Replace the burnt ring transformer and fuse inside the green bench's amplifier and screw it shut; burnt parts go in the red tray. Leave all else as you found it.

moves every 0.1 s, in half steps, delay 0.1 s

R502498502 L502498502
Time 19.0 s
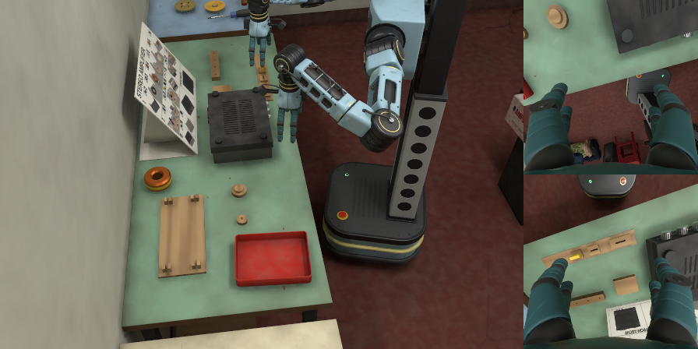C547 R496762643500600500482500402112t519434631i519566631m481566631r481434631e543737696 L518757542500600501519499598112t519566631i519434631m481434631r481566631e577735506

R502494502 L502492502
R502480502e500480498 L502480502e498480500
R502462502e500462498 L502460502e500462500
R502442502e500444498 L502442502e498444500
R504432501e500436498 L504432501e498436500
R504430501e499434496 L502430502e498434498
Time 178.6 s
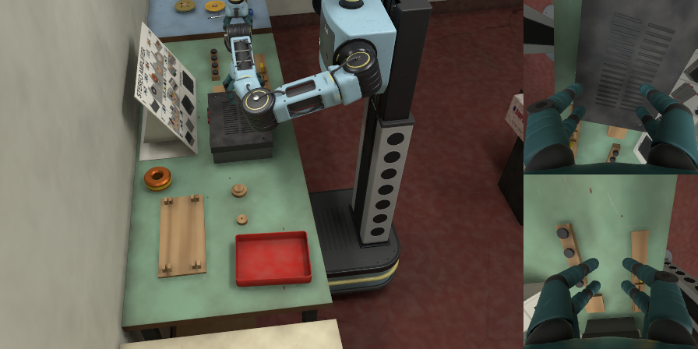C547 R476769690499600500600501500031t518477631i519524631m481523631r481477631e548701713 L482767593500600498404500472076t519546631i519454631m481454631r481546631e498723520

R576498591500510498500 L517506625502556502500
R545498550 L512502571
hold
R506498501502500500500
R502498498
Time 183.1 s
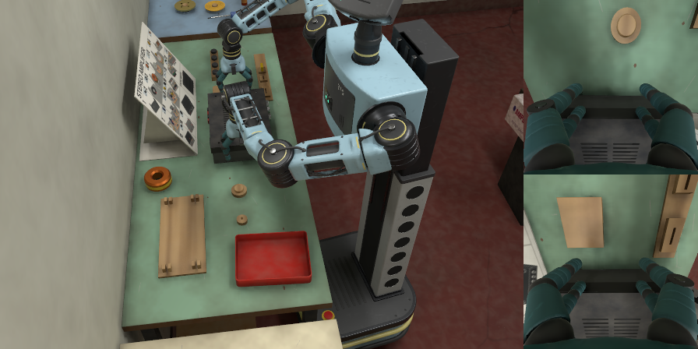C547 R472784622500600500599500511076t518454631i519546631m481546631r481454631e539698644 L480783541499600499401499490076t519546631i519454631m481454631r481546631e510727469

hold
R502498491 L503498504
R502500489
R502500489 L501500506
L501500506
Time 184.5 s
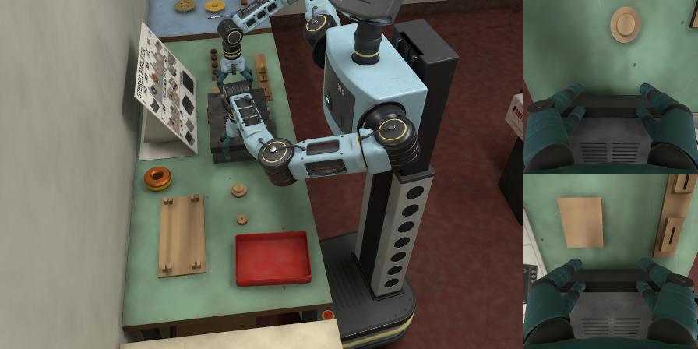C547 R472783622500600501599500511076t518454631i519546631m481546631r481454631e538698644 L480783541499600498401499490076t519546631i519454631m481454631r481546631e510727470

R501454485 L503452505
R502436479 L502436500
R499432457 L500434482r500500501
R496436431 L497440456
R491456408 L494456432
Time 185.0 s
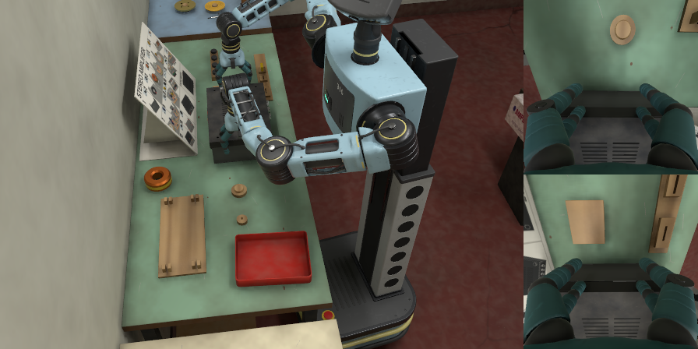C547 R472776621500600501599500511076t518454631i519546631m481546631r481454631e541696644 L480776540499600498401499490076t519546631i519454631m481454631r481546631e509724468

R491476394r500500501 L493474418
R489490388 L492486412
R491494385r500499501 L491492408502500500500
R491496384r500499500 L491494406r500499499e512494418
R492496381 L491494406
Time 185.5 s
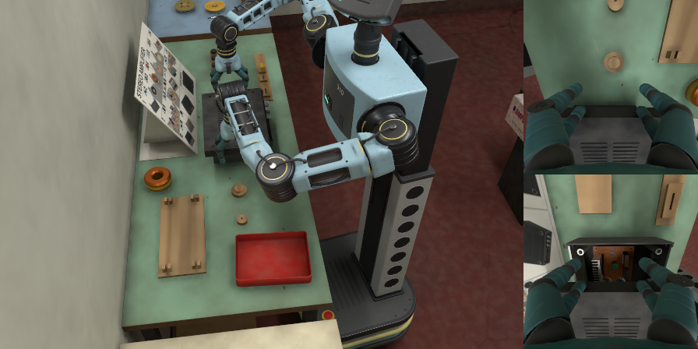C547 R469771606500600501599500511076t518454631i519546631m481546631r481454632e532700643 L478771525499600498401499489076t519546631i519454631m481454631r481547632e509723453

R492496379 L489496406
R492498379 L487496407
R490500382m500500501r500499499 L488498409m500499499
R490500382 L489496408
R491498384e408540449 L490496410
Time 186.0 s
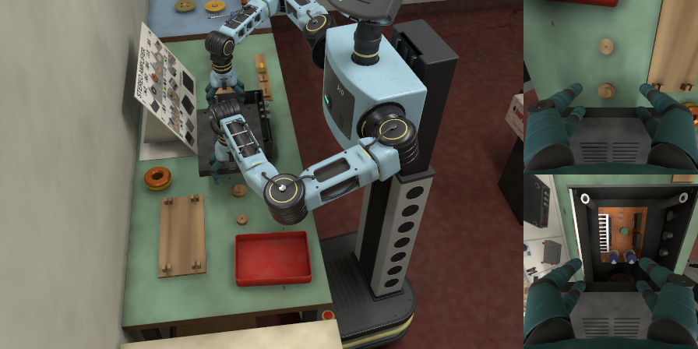C547 R467771584500600501599500511076t518454631i519546631m481546631r481454632e517707639 L475771502499600499401499489076t519546631i519454631m481454631r481546631e513722436

R491496384 L491496408m500499500
R488496382m500499500 L489498408
R484498383m500499499 L487498407
R480498384 L481500408
R476498384 L477500409
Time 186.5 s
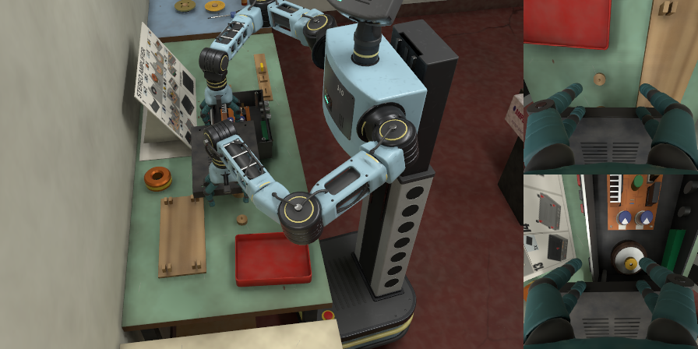C547 R464771563501600501599499511076t518454631i519546631m481546632r481454631e500715629 L472771482499600499401499489076t519546631i519454631m481454631r481546631e521722422

R471500388 L471500410
R466502391r500498500 L466500411
R458502394496500503500 L458502415500500502500
R453502397 L453506418
R447504399 L449508421
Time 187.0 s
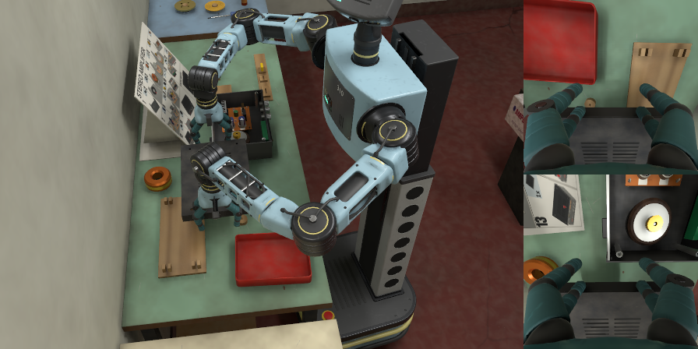C547 R457772544501600501599499512076t518454631i519546631m481546631r481454631e487720613 L466772462500600499401500489076t519546631i519454631m481454631r481546631e527721415

R443506401e455504397 L446508423
R444508403498500502500 L442508426r500499500
R446510407 L441510428
R452520416 L446520437500500502500
R461532426496500503500 L453532448
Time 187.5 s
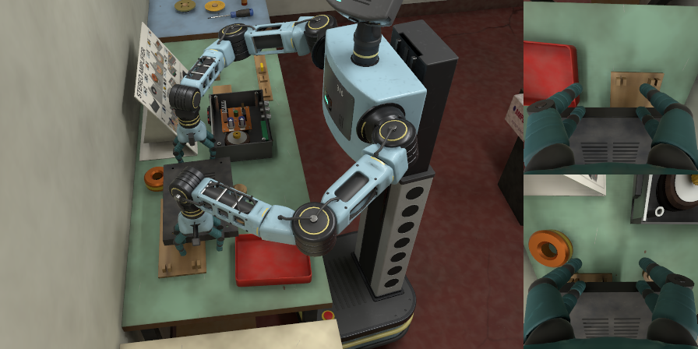C547 R447774528501600501599499512076t518454631i519546631m481546631r481454631e479721594 L456774447500600499401500488076t519546631i519454631m481454631r481546631e526720415

R472542444 L469542468
R486546462 L483546485
R495532476 L492534500
R501516485
R504504489m500501500r500500499
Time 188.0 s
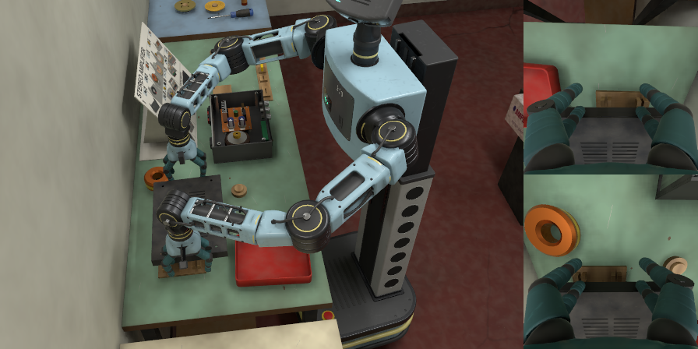C547 R440782517501600501599499512076t518454631i519546631m481545631r481453631e477724583 L449782436500600499401500488076t519546631i519454631m481454631r481546631e524722419

Lm500499501
hold
hold
R502512489 L499512515e494498509
R502528489 L499530515m500500499
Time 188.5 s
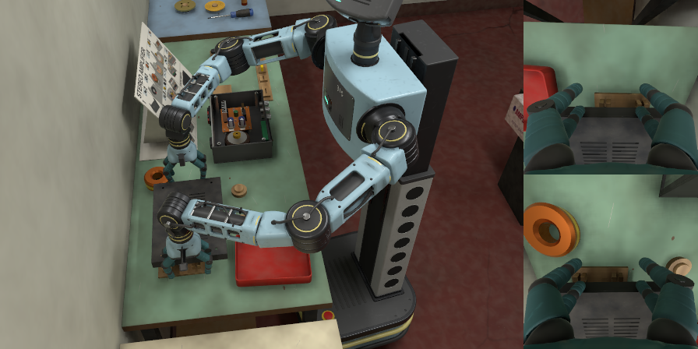C547 R440783517500600501599500512076t518454631i519546631m481546631r481454630e477725583 L449783436499600498401499488076t519546631i519454631m481453632r481545631e524722419

R502548489 L497548515
R502556489r500500501 L499556515r500501500
R502552489 L499552515
R502540489 L501542514
L501526514
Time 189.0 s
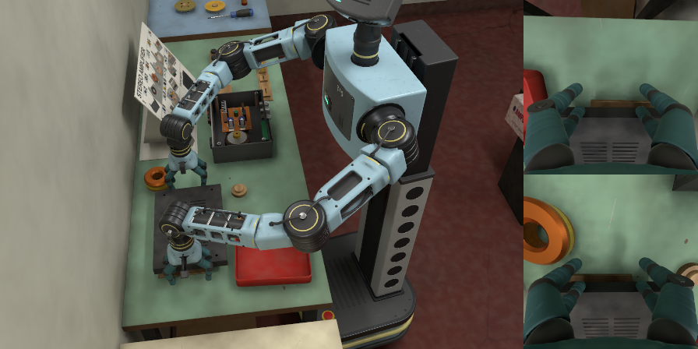C547 R439792517500600501599499512076t518454631i519546631m481546631r481454631e478728581 L448792436500600498401500488076t519546631i519454631m481454631r481546631e523725421

R504508491 Lm500501500
Lm500501500
Lm500500499
Rm500501500 Lm500499500
Lr500499501
Rt500506500i500495500m500494500r500505500
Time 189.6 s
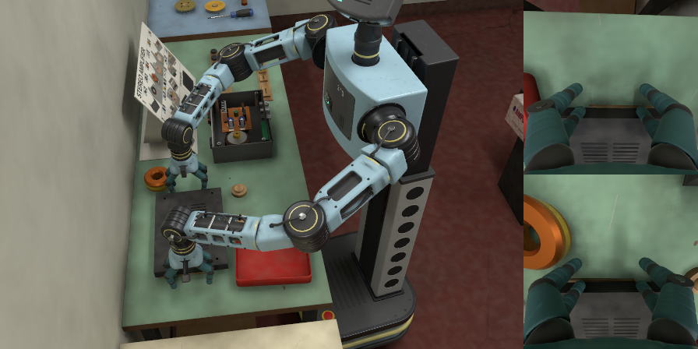C547 R439795517500600501599500512076t518454631i519546631m481546631r481454631e479729581 L448795436499600498401499488076t519546631i519454631m481455631r481547631e523726422

R503500495t500512500i500489500m500488500r500511500 L502500508
R502498502t500512500i500489500m500488500r500511500 L503500504
R501498506t500512500i500489500m500488500r500512500 L504500497
R500496512t500511500i500488500m500488500r500512500 L503496493r500499500
R501486514t500505500i500489500m500488500r500512500 L504488491
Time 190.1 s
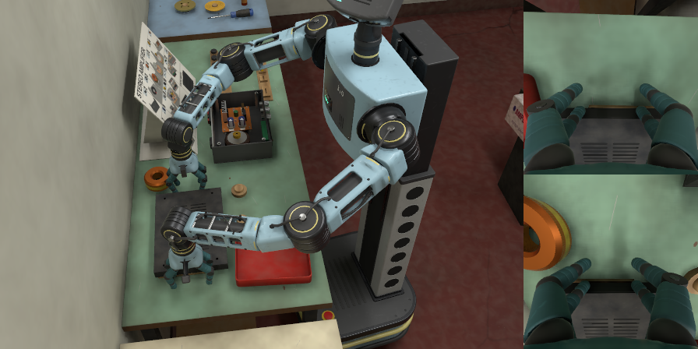C547 R439795517500600500599500512053t518466631i519536631m481539631r481460631e479730582 L448795436499600499401499488076t519546631i519454631m481454631r481546632e523726421

R501470514t500505500i500495500m500490500r500511500 L506468489
R503422514i500496500m500495500r500505500 L514420489
R507380515500506500500t500501500m500499500e489450525 L528374486500490500500
R513378522500538500500t500504499i500492498m500494498r500506498 L560372475500452500500
R514404530500578500500t500501500i500499500m500498500r500503500 L594398460502410500500
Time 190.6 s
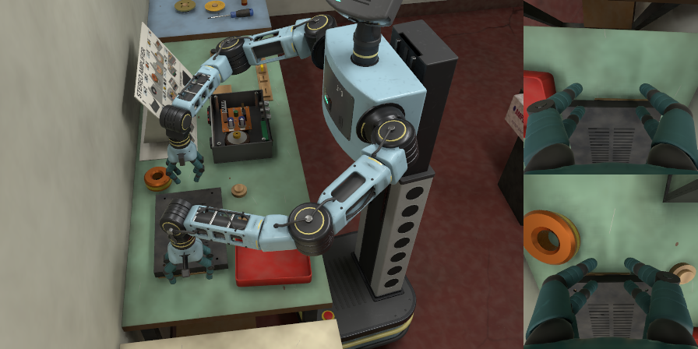C547 R439783520500600500599501511035t518474631i519526632m481527631r481472631e478726586 L450783433499600499401498485076t519546631i519454631m481454631r481546632e525723417

R516442538500616498500r500502500 L626434446502376498500e603478414
R513466544500640498500 L644458436502358498500e624482416
R517482552500652498500 L654470432502352498500e639476423
R520490559500656498500i500501500 L657472431502350498500
R525498564500658498500 L660470435504350497500
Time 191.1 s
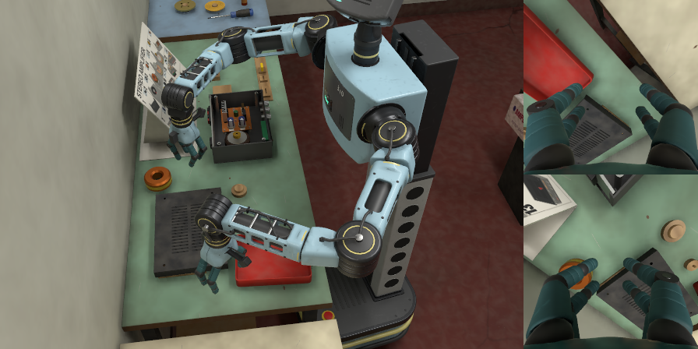C547 R442773527499600499582500443033t518475631i519524631m481525631r481475631e479722594 L472771423498600498437498422076t519546631i519454631m481454631r481546632e547718401

R530500569500658498500 L663470436503350495500
R537502570500658498500e529504561 L663470436503350495500
R543502571500658498500 L660470435503350495500
R549500570500658498500 L660470435502350498500
R555502568500658498500 L660470435502350498500
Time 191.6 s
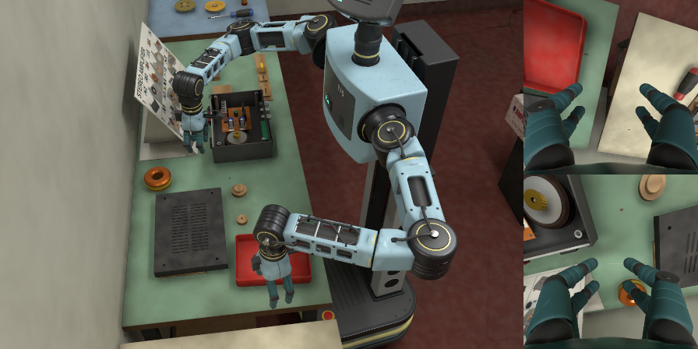C547 R449773540499600499478499402034t518475631i519525631m481525631r481475631e484724606 L506765408500600499543500410076t519546631i519454631m481454631r481546632e579709394

R560500563500658498500 L662470434502350498500e656436554
R563500561500658498500 L662468434502350498500
R565496556500656498500 L660470435502350498500
R566494554500656498500 L653474440502358498500
R569494549500658498500 L614482458502396498500
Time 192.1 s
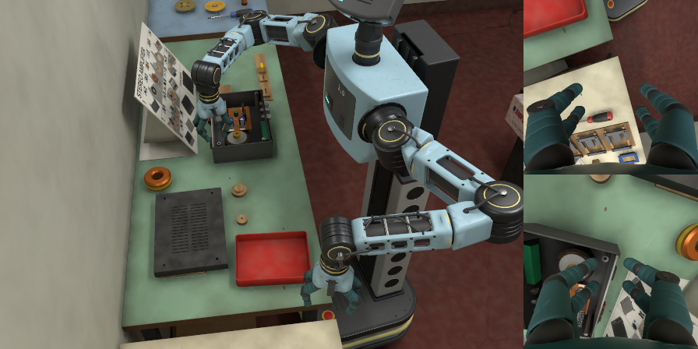C547 R460773551499600499404499473034t518475631i519525631m481525631r481475631e493724620 L538759395500600500599500489076t519546631i519454631m481454631r481546632e611696404

R570496543500658498500e547476550
R567498537500658498500e544474544 L527494492500474498500
R564500532500658498500e541470539
R559502527500658498500
R554506524500652498500
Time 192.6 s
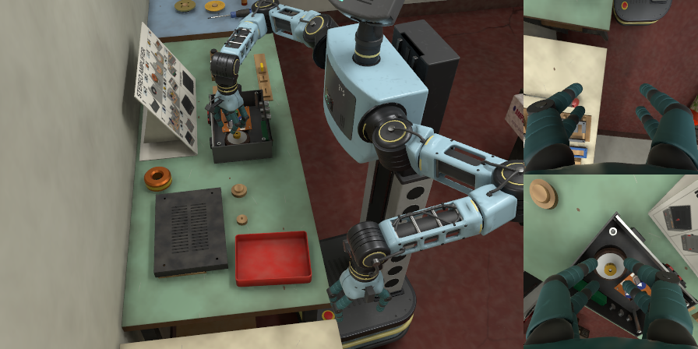C547 R472772560499600500431499572034t518475631i519525631m481525631r481475631e503720630 L549758392501600501597499524076t519546631i519454631m481454631r481546632e621692413

R542520518500624498500
R530534516500590498500
R518532511500552498500
hold
R505508503500510500500
